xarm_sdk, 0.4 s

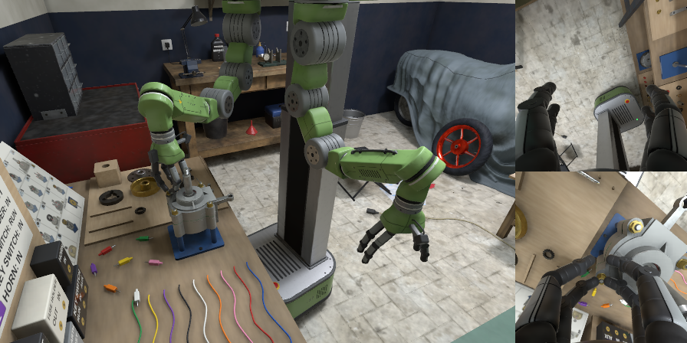R 510 103 162, 0 0 -100, -42 91 0, 15, tips 19 -16 147, 18 15 146, -18 11 144, -18 -11 145. L 114 573 70, 0 0 -100, 85 -53 0, 126, tips 18 74 147, 18 -74 147, -18 -74 147, -18 74 147. Base. Camera 693 832 645, -47 -71 -52, -83 55 -1
right.set_servo_cartesian([509.8, 102.8, 162.3, 179.8, -0.2, -155.5])
right.set_gripper_position(100)
right.move_thumb(18.5, -15.7, 146.6)
right.move_index(18.4, 15.1, 146.2)
right.move_middle(-18.4, 11.1, 144.5)
right.move_ring(-18.4, -11.1, 144.8)
left.set_servo_cartesian([114.3, 573.0, 69.8, 180.0, -0.2, 58.3])
left.set_gripper_position(850)
left.move_thumb(18.4, 74.0, 146.6)
left.move_index(18.4, -74.1, 146.5)
left.move_middle(-18.4, -74.1, 146.5)
left.move_ring(-18.4, 74.1, 146.5)
base.move(0.0, 0.0, 0.0)

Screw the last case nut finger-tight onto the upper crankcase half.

right.set_servo_cartesian([514.9, 95.8, 161.9, 179.8, -0.3, -127.3])
right.set_gripper_position(107)
right.move_thumb(18.6, -16.1, 146.6)
right.move_index(18.4, 16.0, 146.2)
right.move_middle(-18.4, 14.2, 145.4)
right.move_ring(-18.4, -14.3, 145.6)
left.set_servo_cartesian([114.4, 573.0, 69.8, 179.9, -0.2, 58.3])
